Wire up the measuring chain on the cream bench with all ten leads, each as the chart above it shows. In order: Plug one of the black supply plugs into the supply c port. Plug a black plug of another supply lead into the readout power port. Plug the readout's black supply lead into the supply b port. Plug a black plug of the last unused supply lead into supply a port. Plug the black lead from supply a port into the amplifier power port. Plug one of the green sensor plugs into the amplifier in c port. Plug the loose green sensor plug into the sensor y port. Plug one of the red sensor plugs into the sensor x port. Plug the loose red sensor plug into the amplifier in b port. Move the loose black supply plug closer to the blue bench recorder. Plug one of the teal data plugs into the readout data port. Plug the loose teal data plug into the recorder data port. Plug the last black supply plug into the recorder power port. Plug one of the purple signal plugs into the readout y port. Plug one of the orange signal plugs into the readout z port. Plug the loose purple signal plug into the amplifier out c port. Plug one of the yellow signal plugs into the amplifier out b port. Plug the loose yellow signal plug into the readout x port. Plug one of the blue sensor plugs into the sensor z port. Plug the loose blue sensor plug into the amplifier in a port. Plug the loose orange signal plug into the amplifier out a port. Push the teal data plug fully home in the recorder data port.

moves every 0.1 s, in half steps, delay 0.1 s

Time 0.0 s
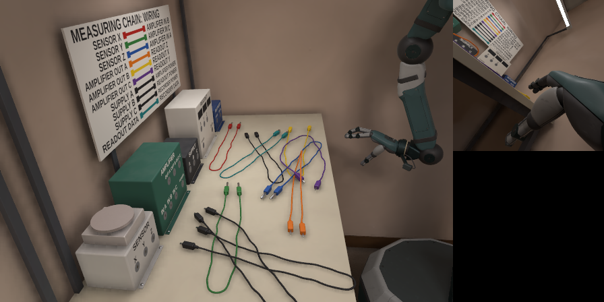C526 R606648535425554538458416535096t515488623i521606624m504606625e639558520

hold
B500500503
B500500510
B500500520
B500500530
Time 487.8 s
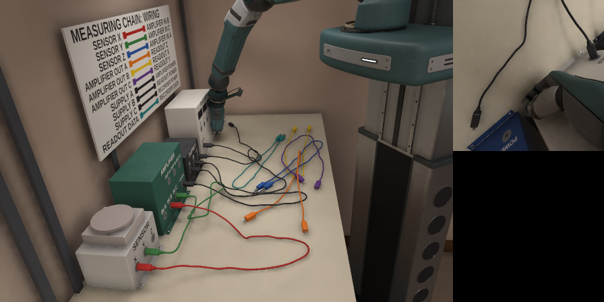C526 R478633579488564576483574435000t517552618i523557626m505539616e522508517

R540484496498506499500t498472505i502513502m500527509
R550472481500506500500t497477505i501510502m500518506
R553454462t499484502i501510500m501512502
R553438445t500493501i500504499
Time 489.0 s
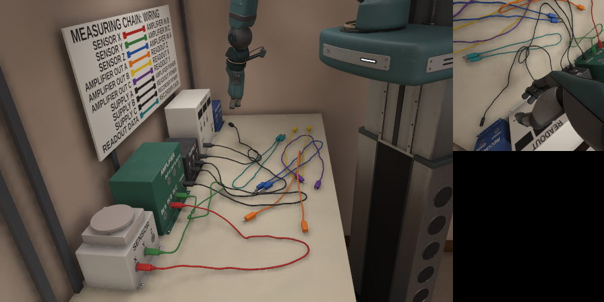C526 R498589543483564575487574434029t515525624i524568625m506569625e531451500

R494474481
hold
R497500501
hold
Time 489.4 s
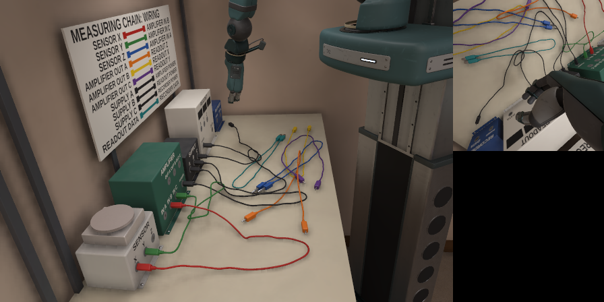C526 R497586541481564575488574434028t515525625i524568625m506569625e531449498

hold
hold
R498500499
hold
hold
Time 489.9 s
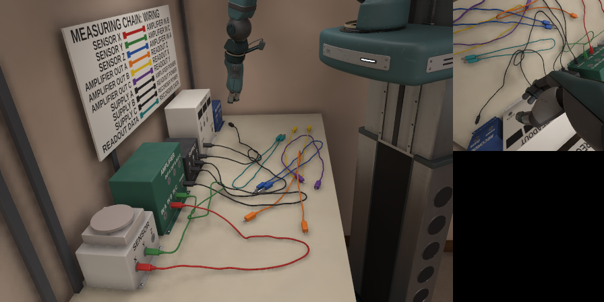C526 R497586541481564575488574434028t515525625i524568625m506569625e531449497

hold
Rt500498500i500503501m500498499
Rt500489502i499514503m499488492
Rt500475501i497527502m499478475
Rt500469498i494529498m500480461
Rt500474497i494522496m501488465
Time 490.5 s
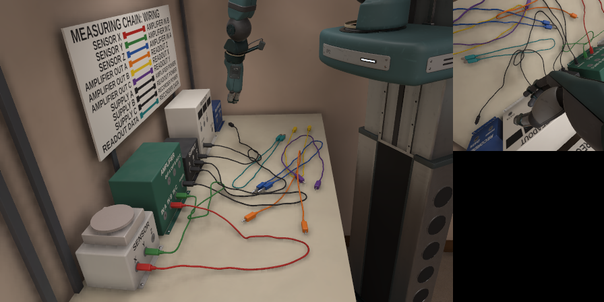C526 R497586541481564575488574434047t515508626i522590628m505550606e531449497

Ri495510496m501497479
Rm501498491
Rm500500495
Rm500501497
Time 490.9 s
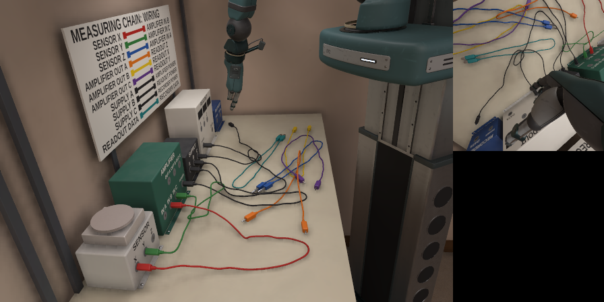C526 R497586541481564575488574434070t515488623i516605623m506543577e531449497

R501502503500502500500t500511501i499488502m500501498
R503512514502512507500t500516501i500481502
R506524528505524515500t500514500i500483501
R510534542507534522500t500512500i500487500
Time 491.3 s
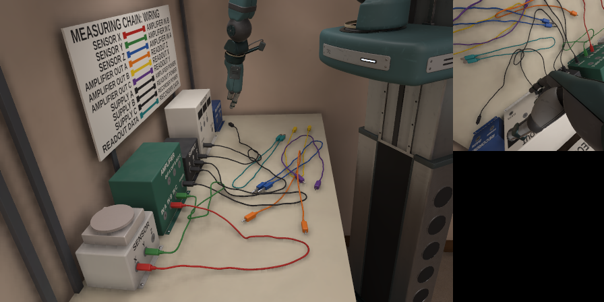C526 R497587543484562577482574436051t515501624i515590625m506544575e531451500

R511542551507542526500t500514500i500487500
R513548556508546531500t500514500i500488500
R511548560509546533500t500511500i500488500
R511548562510546536500t500509500i500490500
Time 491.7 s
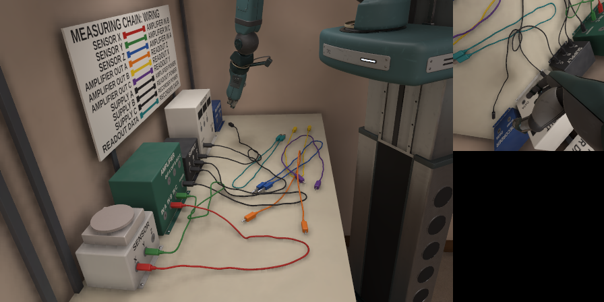C526 R500597555498556583448570451027t515517624i515574625m506544574e530462509

R510550564509544538500t500508500i500495500
R508552563508544540500t500498500i500499500
R507550565508542541500t501508498i501488497m500500498
R505550566507540543500t500504500i500498500m499500500
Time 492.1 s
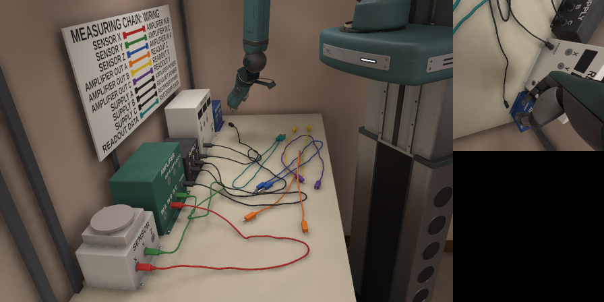C526 R503608569511553584418552478018t515522624i515568625m506543574e531478519

R500552566507538543500m500500501
R496552567507534543500t500502500i500499500m500500501
R491550563508528541500t501516496i502484495m500500498
R485548550506522534500t500501500i500502500m500501500
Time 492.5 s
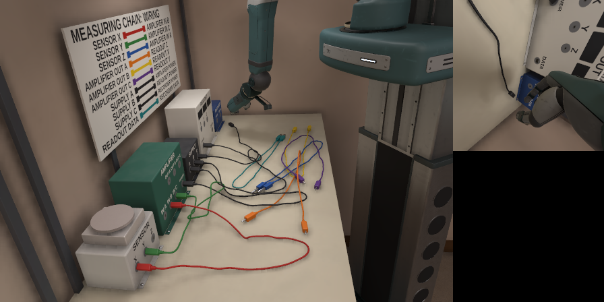C526 R503619584517553583403523505009t516529624i516562625m506543574e533497525

R479544537503514525500t499496501i499507502m500500501
R477534521503506516500m500500501
R477524509
R485512501
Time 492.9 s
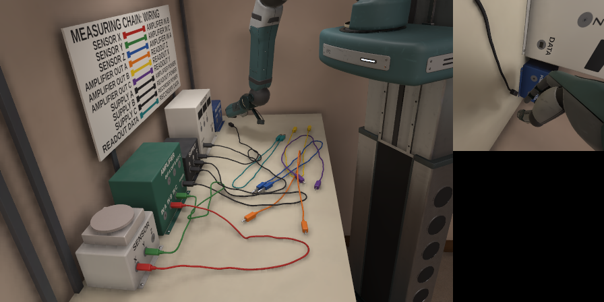C526 R499627591515554583401507513011t515528624i516565625m506544574e533510525

hold
hold
hold
R491508501500498500500
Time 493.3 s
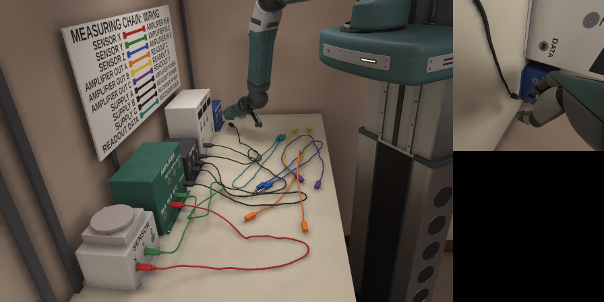C526 R498628591515554583401507513012t515528624i515565626m506544574e533510525

R485518501
R482524502502498501500
R484526502502498501500
R489526500
